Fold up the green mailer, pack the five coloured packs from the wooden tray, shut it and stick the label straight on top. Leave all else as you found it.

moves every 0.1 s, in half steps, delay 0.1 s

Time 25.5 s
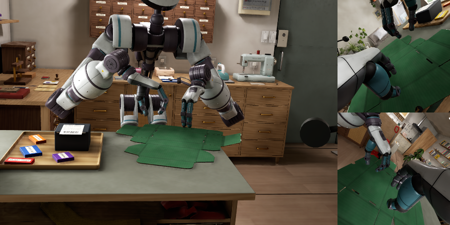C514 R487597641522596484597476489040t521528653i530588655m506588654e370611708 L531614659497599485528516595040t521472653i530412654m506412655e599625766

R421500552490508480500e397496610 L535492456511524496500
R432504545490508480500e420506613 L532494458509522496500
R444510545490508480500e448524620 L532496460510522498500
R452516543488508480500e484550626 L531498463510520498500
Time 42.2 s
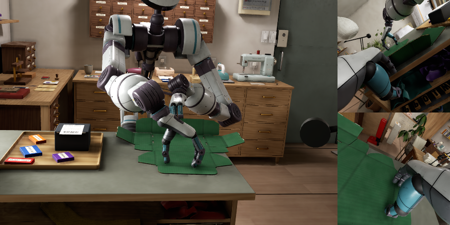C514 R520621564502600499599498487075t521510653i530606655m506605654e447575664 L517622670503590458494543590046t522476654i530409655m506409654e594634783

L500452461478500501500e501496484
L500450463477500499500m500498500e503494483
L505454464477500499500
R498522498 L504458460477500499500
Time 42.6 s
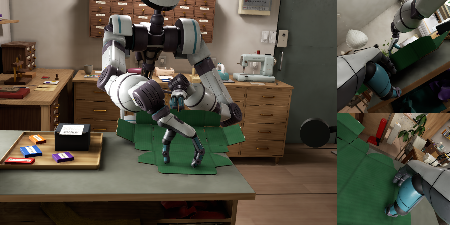C514 R520621564502600499599498487075t521510654i530606655m506605654e447574664 L517611662504582443494557582046t522476654i530409655m506410655e594633780

L501460459477502499500
L502464453477502499500m500497500
Rt500501500 L503468448479500498500m500496500e498496482
L505472446479500498500i500497500e495498478
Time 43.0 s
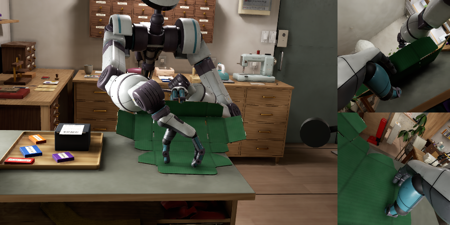C514 R520621564501600499599498487074t521511654i530606655m506605654e447574664 L518602654504572430495570571045t522476654i530412654m506409654e593633777

Rt501501500 L503476440477500499500e491500479
L505480436475500499500i500495501
Rt502501500 L505484429475500497500i501495501
L505488427479500498500m500500501
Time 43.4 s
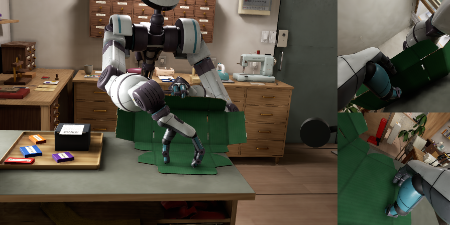C514 R520621564502600499599498487075t521510653i530606655m506605654e447575664 L518595643505559419496581559048t522476654i529409654m506406654e590634774

L507488427487500499500i501497500m500502500e484496465
L506486433506500501500e501476438
L507490439525500501500m500502500e513460417
L505496446537500502500e513452407
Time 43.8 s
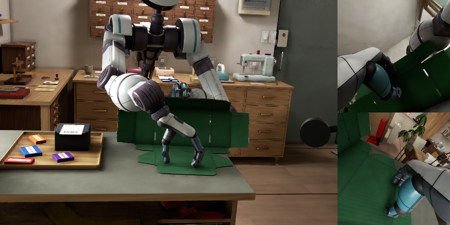C514 R520621564502600499599498487074t520511653i530606655m506605654e447574664 L519591630505555417496583555048t522476654i530407654m506407655e589630763

Rt503500500 L503500448542500503500e508448406
Rt504500500 L504502450544500503500i500501501e503446409
L505508448544500503500i499502500m500503500e496446413
Rt505500501 L507514445544500503500i499503500m500504500e490448416
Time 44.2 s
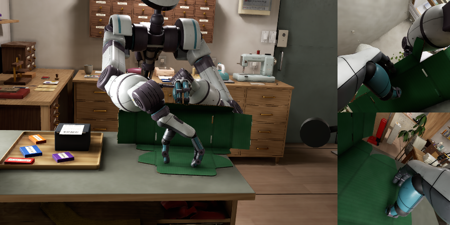C514 R520621564502600499599498487074t520511653i530606655m506605654e447574664 L520589621504575434495566575050t522476654i530406655m506405655e590620745

L508522441544500503500m500505500e485450419
L507528439546500502500e479450423
Rt506500501 L509532439546498504500m500507500e472450426
Rt506500501 L507540439546498504500e469452433
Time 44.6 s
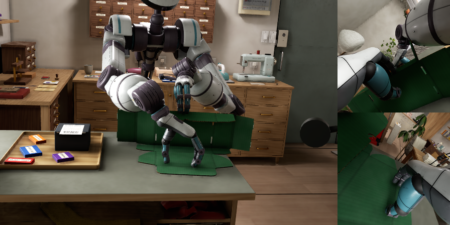C514 R520621564502600499599498487074t520510653i530606655m506605654e447574664 L520591611503590457495543590049t522476654i530407655m506406655e586609729

L503546440544500505500i500502500m500506500
L506544441542500503500i500501500
Rt506500500 L506550443542500503500
L506560450540500504500
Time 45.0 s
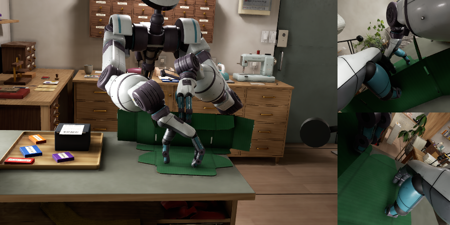C514 R520621564502600499599498487075t520509654i530606655m506605654e447574664 L521599601501599485494515599046t522478654i529409655m506414653e579600717

L504566454536500505500t500495499i500499500m499498500
Rt506503500 L504562462529498502500t500490499
Rt505506500 L506552470523498501500t501489499i500504499m500502499
Rt504508500 L504534481t502481498i500509498m500505499
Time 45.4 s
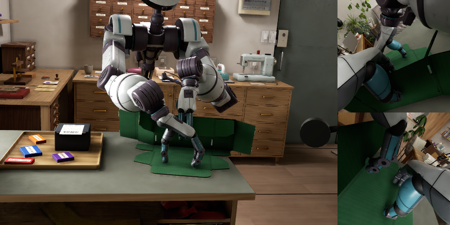C514 R520621564502600499599498487080t523505653i530606655m506605654e446574664 L521608595499600509493491599057t520487653i529408655m505411654e571593708

Rt503509501 L503524487502500500500t503472496i500515497m501508498
Rt502509501 Lt503465494i500516496m500508498
Rt502510501 Lt503469496i500510498
Rt502511501 Lt503475497i500504500m500503500
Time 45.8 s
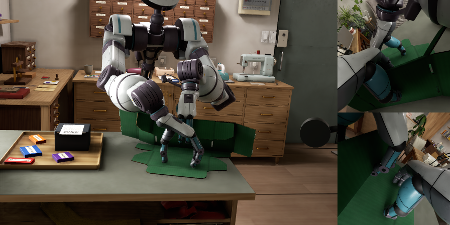C514 R520621564502600499599498487080t522505653i530606655m506605654e446574664 L522610594499599514493486599043t520482652i529421652m506416653e570593708

Rt503512500 Lt503480498i501498501m500501500
Rt502513500 L500514492t502486499i501496501m500499500
Rt502514500 L501500496492500500500t502489500i501495501m500499500
L500478500487500499500t502492500i500496501
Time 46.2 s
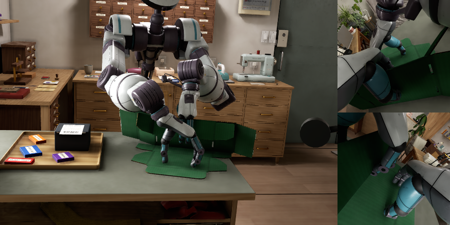C514 R519621564501600499599498487078t523507653i530606655m506605654e446574664 L522609594499599514493486599047t520482653i529416653m506413654e570593708

Rt501513500 L498456509483500497500t502494500m500501500
L496436517479500498500t502496500i500498500m500501500
Rt500510500 L494430530479500498500t502499500e534504517
Rt499507500i500501500m500501500 L496428540479500498500t501498500i501497500m500502498e547496519
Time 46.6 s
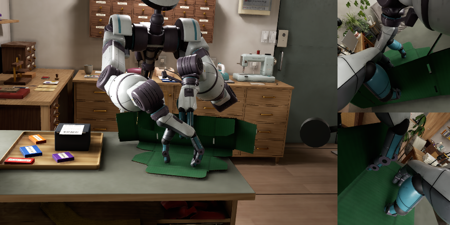C514 R520621564503600499599497487069t524516653i530605655m506605654e446575664 L522601597499600504493496600048t521478653i529412654m506407656e575594710

Rt499503500 L498442549481500498500m500499499e562488521
Rt498501500 L499454553484500499500e556492525
Rt498500500 L500460557488500501500
Rt498499500 L498464560492500500500
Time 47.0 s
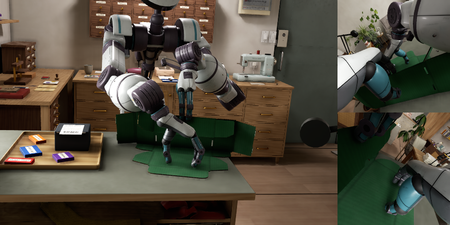C514 R520621564502600499599498487069t523517653i530606654m506606654e446575664 L521588607501599490493510599050t522476653i530408655m506403655e585593715

Rt497498500 L498462546496500499500m500507498
Rt497496500 L499454523m500502500
Rt497495500 L499454504
Rt496494500 L500462498
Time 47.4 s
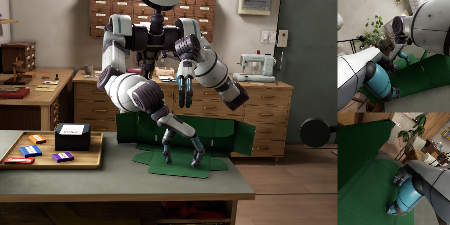C514 R520621564502600499599498486069t523516653i530606654m506606654e446575664 L521579615501599486493515599047t522476653i530408655m506409654e587591715

Rt496493500 L501476494m500499500
Rt495492500 L501490496500500500500
Rt495491500 L501502496
Rt495490500
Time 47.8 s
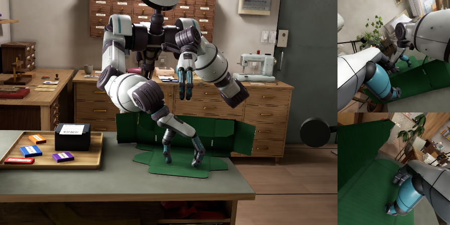C514 R520621564502600499599498486070t523516653i530606654m506606654e446575664 L521574615501599486493514599047t522476653i530408655m506408654e587589714

Rt495489500
Rt494488500
hold
Rt495488500 L501506494
hold
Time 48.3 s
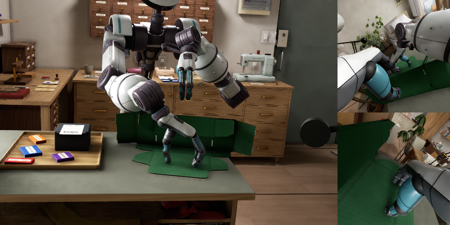C514 R521621564502600499599498486074t521511653i530606654m506606654e447575664 L521574615501599486493514599048t522476653i530408655m506408654e587589714

L501506494
hold
hold
R496522499
Rt498494499e481502498
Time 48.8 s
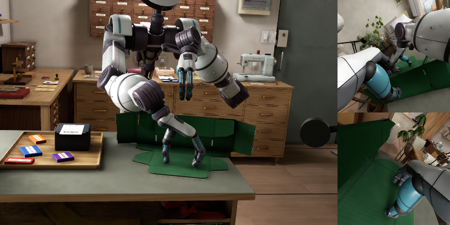C514 R520621564502600499599498486078t519508654i530606654m506606654e447575664 L521574615501599486493514599048t522476653i530408655m506408654e587590714

Rt499495499e470494494
Re465488491
Rt500497499e468488493
Rt501498500e468486493
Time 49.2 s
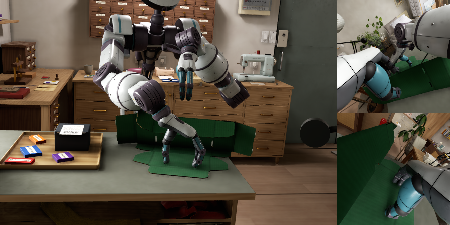C514 R521621564501600499599499486079t519506653i530606654m506606654e442570662 L521574615501599486493514599048t522476653i530408655m506408654e587590714

Rt501499500e470486492
Rt501500500e472484494
Rt501500500e474484493
Rt502501500e476482493
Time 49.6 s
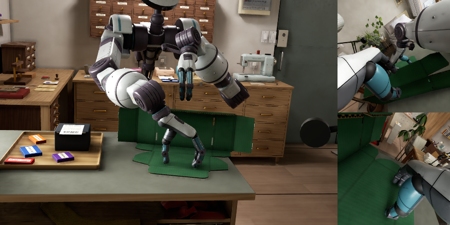C514 R520621564501600499599499486078t520507653i530606654m506606654e438564660 L521574614501599486493514599048t522476653i530408655m506408654e587589714

Rt502501501e478482494
Rt502502501e480482494
Rt502502501e483482496
Rt502502501e485480495
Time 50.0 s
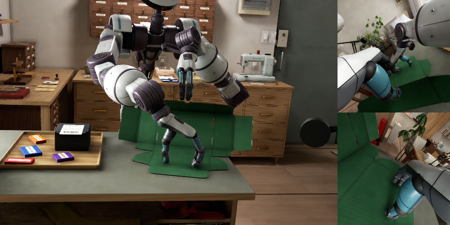C514 R520621564501600499599499487077t520508653i530606654m506606654e435558658 L521574615501599486493514599048t522476653i530408655m506408654e587590714

Rt503502501e487480495
Rt503503501e487480495
Re489482496
Rt503504500e491482496
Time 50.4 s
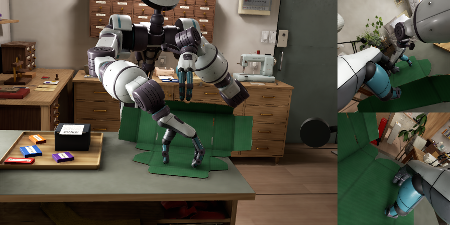C514 R520621564501600499599499487077t520508654i530606654m506606654e435551657 L521574615501599486493514599048t522476653i530408655m506408654e587590714

Rt503504500e493482497
Re495482497
Re495482497
Rt503504500e497484497
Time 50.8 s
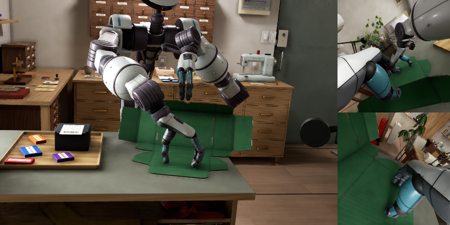C514 R520621564501600499599499487076t521509653i530606654m506606654e435545656 L521574615501599486493514599048t522476653i530408655m506408654e587590714

Re500482498
Re500486500
Rt503504501
Rt503505501
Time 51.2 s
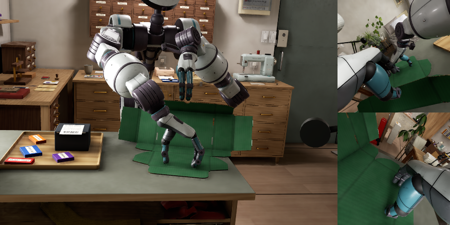C514 R520621564501600499599499487076t521509653i530606654m506606654e437540656 L521574615501599486493514599048t522476653i530408655m506408654e587589714

hold
hold
R500500502t502504500i500497500m500497500 L505502497503500503500t500498500i500503500m500503500
R500476502t501507500i500495500m500494500e471494498 L511502496508500509500t500496500i500505500m500505500
R496444499t500508500i500495500m500495500e461486498 L519500494514498515500t500496500
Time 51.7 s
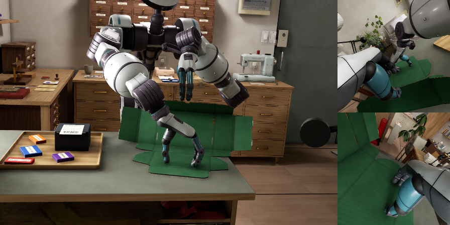C514 R520620564502600500599498487070t522513653i530603654m506603654e435539656 L522575614499599488493512599044t522475653i530411655m506410654e587590714

R488418501499502496500t499504500i500495500m500495500e456468497 L525496495516498519500t500496500i500503500m500504500
R460414506500504498500t499503500i500495500m500495500 L534494495519498522500t500497500
R435426512500508498500t500503500i500495500 L538496494522498526500t500495499i500504499
R411440513502512498500t500507499i500495500m500498500 L539498492522498528500t499500500i500501500
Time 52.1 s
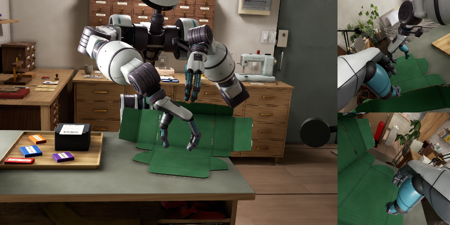C514 R513603565503600498599496484058t522518653i530597655m506597654e421530656 L527574614483599501491497600036t522470653i530414654m506414654e587589713

R401448513502512498500t500499500i500499500e391450515 L537498492522498528500t500499500i500501500
R399452518502512500500t500501500i500499500m500499500 L536502494522498528500t500493499i500504499m500503499
R402452521502512500500t500499500i500501500 L538504494524498528500t500500501i500499500m499500500
R400454521502514500500 L536506494524498526500m500499500
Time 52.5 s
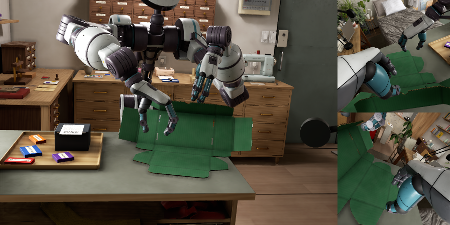C514 R493593568504600498597496475055t522520653i530595655m506596654e398521661 L534574613463592517492479597029t522466652i530418654m506416654e586589713

R397454516502514500500e406464537 L534508495522498526500e506492499
R397454516502512498500e410464540 L532512495522498526500t500501500e517488503
R398454522502510498500e412470546 L534514495522496528500e526482505
R402454537502508500500e409474550 L534514495522496528500e517486503
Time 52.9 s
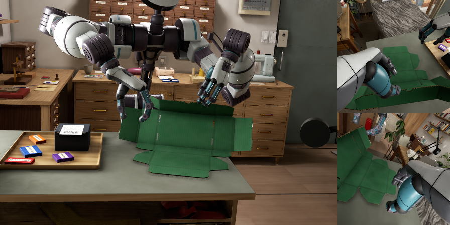C514 R472583572505600497594494466055t522521653i530596655m506596654e379514669 L540575612447579530497462592035t521470653i530414654m506414654e589586713

R411454554502504500500e408478557 L532514495522498528500e517486503
R430460574502498498500e411484560 L530516496522498526500e517484503
R450468591502492498500e415492561 L530516496522498524500e512486499
R471474602500486498500e423500560 L524512497517498521500
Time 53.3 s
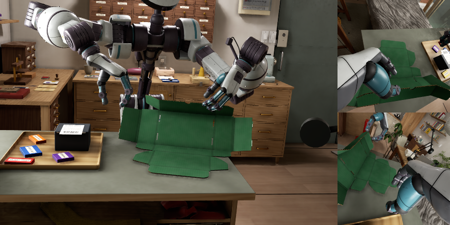C514 R457574587507600497594493466055t522521653i530596655m506596654e360510682 L546577612433562541504448585035t521469653i530414654m506414654e592583713

R482480608502484498500e432506555 L518510498514498515500
R487482611502482498500e438506554 L512506499508498510500e504496501
R487486613502482498500e442510555 L508504500505500505500e511492504
R488488607502482498500e448514552 L504502501503500503500e509494502
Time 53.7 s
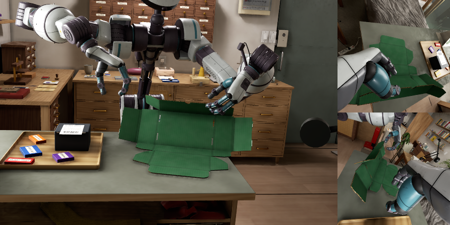C514 R454570609508600497597491477055t522521653i530596655m506596654e346511694 L548578612428553544508442581035t521469653i530414654m506414654e592582713

R490490594503484497500e456518544
R492490569502488498500e467512536
R496496548502490498500e480506523
R499500523e492502510
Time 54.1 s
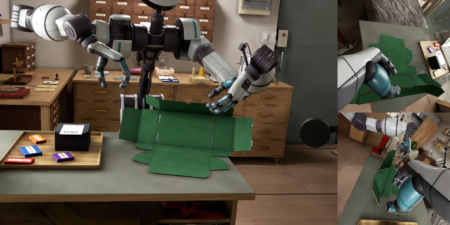C514 R452569625510599497598489486055t522521653i530596655m506596654e338514702 L548578612427552545508442581035t521469653i530414654m506414654e593582713

Re500500500
hold
hold
hold
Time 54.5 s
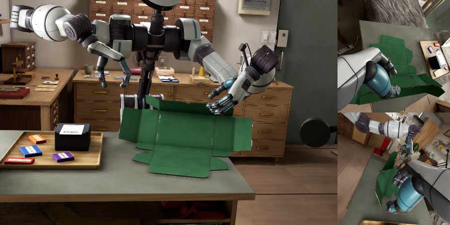C514 R452569626511599498599489487055t522521653i530596655m506596654e338514703 L548578612427552545508442581035t521469653i530414654m506414654e593582713

hold
L498500502
L499498504
hold
L500498502
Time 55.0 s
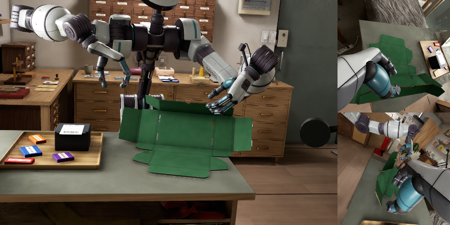C514 R452569626511599498599489487055t522521653i530596655m506596654e338514703 L548578612427552545508442581035t521469653i530414654m506414654e593583713

hold
hold
L492508510498500500500
L484516520496500499500
R500500502 L479522527494500499500
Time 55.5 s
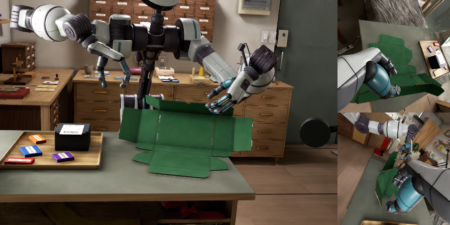C514 R452569625511599498599489487055t522521653i530596655m506596654e338514703 L547580614427553544508443582035t521469653i530414654m506414654e593585715

L477520527492500502500
L476520530492500502500
L476522530492500502500
L481520525494500501500
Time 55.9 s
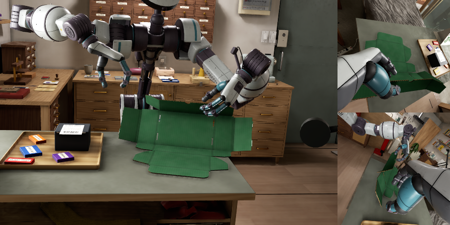C514 R452569626511599498599489487055t522521653i530596655m506596654e338514703 L542584620427555540508448585035t521469653i530414654m506414654e594594722

L486516521496502501500
L492506512
hold
hold
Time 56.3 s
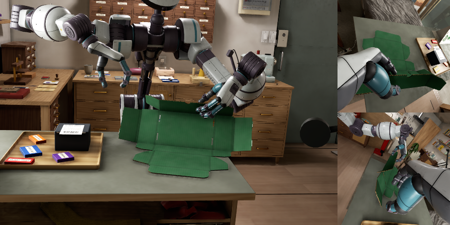C514 R452569626511599498599489487055t522521653i530596655m506596654e338514703 L540586623427556540509450586035t521469653i530414654m506414654e594597724

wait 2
Lt500498500i500501500m500501500
Lt500494500i500504500m500504500
hold
Lt500495500i500504500m500504500
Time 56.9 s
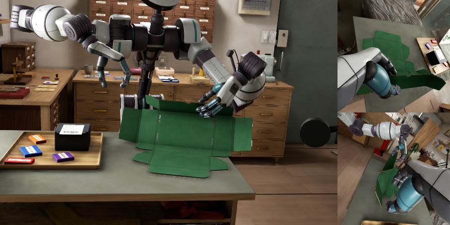C514 R452569626511599498599489487055t522521653i530596655m506596654e338514703 L540586623427556540509450586029t522466653i530417654m506416654e594597724

Lt500496500i500504500m500504500
Lt500496500i500504500m500504500
Lt500496500i500504500m500504500
Lt500496500i500504500m500504500
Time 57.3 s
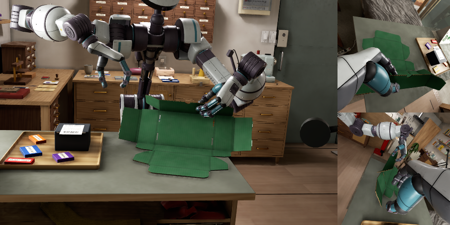C514 R452569626511599498599489487055t522521653i530596655m506596654e338514703 L540586623427556540509450586019t522461653i530421654m506421654e594597724

Lt500496500i500504500m500504500
Lt500496500i500504500m500504500
Lt500495500i500504500m500505500
Lt499495500i500504500m500505500
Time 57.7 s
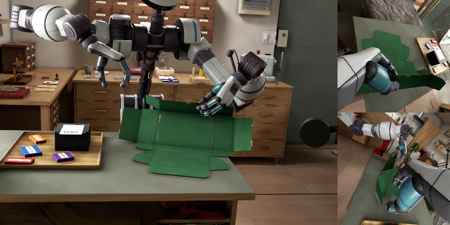C514 R452569626511599498599489487055t522521653i530596655m506596654e338514703 L540586623427556540509450586010t522456653i530426654m506426654e594597724

Lt499495500i500504500m500505500
Lt500495500i500505500m500505500
Lt500499500i500505500m500505500
Lt500499499i500501500m500502500
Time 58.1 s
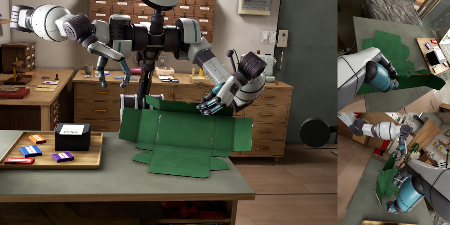C514 R452569626511599498599489487055t522521653i530596655m506596654e338514703 L540586623427556540509450586001t521452654i530430655m506432654e594597724

L498502500t501486495i499508497m500503498
Lt503472488i499515493m500506496
Lt505463483i499522490m500509495
hold
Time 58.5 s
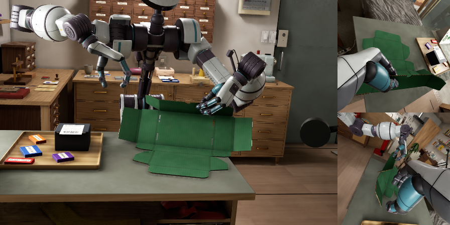C514 R452569626511599498599489487055t522521653i530596655m506596654e338514703 L540586623427556540509450586000t521450653i529432654m506433654e594597724

Lt505466484m501510495
Li499522490
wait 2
L500504510494498501500
L501510522486496501500
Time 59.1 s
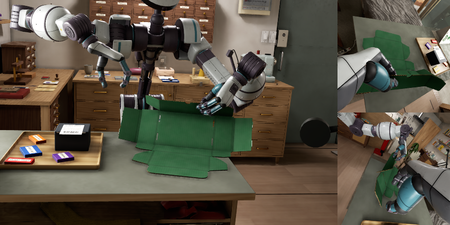C514 R452569626511599498599489487055t522521653i530596655m506596654e338514703 L540586623427556540509450586000t521449653i528432654m506433654e595598725

L500518539478492503500
L501520551472492502500
L497528560468490503500
L495532562465490501500
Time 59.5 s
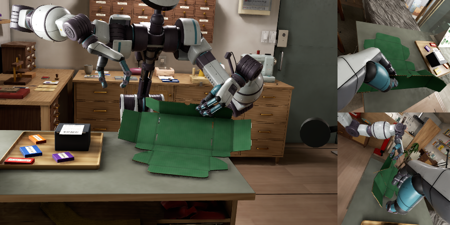C514 R452569626511599498599489487055t522521653i530596655m506596654e338514703 L540589631425561526505465594000t521449653i528432654m506433654e598610740

L489540564465490501500
L489540562465490501500
L486544556465490501500
L485548552465490501500
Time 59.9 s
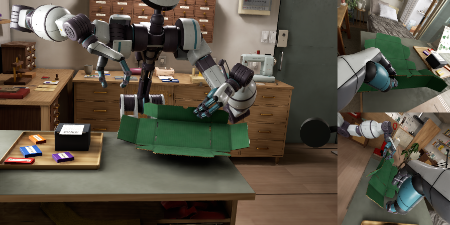C514 R452569626511599498599489487055t522521653i530596655m506596654e338514703 L538597642424565505497490599000t521449653i528432654m506433654e598625763

L483550547467490499500
L482552541469490498500
L482548532471490498500
L485544528475492499500t504467485
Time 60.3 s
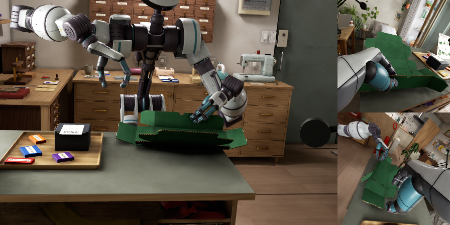C514 R452569626511599498599489487055t522521653i530596655m506596654e338514703 L534607650425564484490513599000t521449653i528432654m506433654e591636784

L492532518481494498500
L494524511487496499500
L497514505
hold
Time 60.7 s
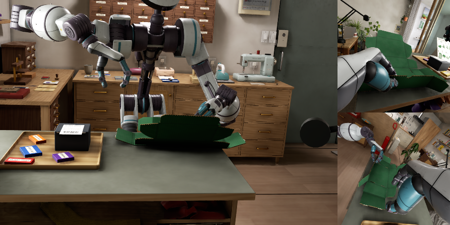C514 R452569626511599498599489487055t522521653i530596655m506596654e338514703 L533613653427562473487526596000t520449653i528432654m506432654e587639794

hold
hold
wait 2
R504500499500500502500
R508502500500498502500
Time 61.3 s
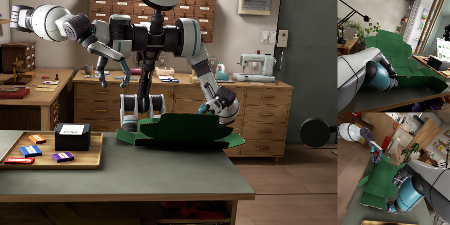C514 R452569626511599498599489487055t522521653i530596655m506596654e338514702 L533613654427562473487526596000t520449653i528432654m506432654e587639793

R513504501501496504500e511504485
R516506501499496504500e513508483
R520508500499496506500e514508481
R525508501499496506500e518506478
